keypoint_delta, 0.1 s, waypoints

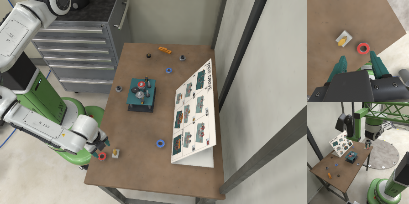R -286 869 335, 0 100 0, -64 1 -77, 60. Base. Camera 935, -5 83 56, 100 6 0

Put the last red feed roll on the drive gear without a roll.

R493505487502501499500501501 B500500500
